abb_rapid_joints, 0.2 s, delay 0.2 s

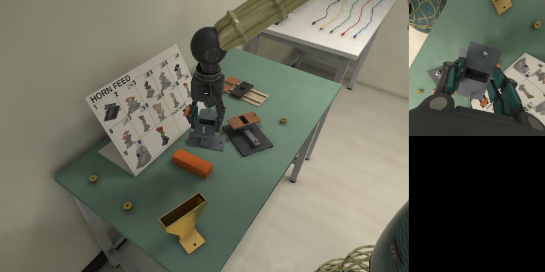R joints 159 20 13 107 -28 -58 -68, 687 -262 228, 0 1 -100, 100 -2 0, 57. Torso joints 455. Base. Camera 597 354 781, 11 -70 -70, -99 -17 1
MoveAbsJ [158.6,20.3,12.5,107.1,-27.5,-57.7,-68.3], vmax, fine, tool0;
g_MoveTo 57.4;
Set_torso [455.0];
Set_base [0.0,0.0,0.0];

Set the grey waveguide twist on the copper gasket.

MoveAbsJ [166.3,30.3,6.5,115.7,-36.7,-58.2,-82.2], vmax, fine, tool0;
g_MoveTo 47.1;
Set_base [-0.1,0.0,0.0];
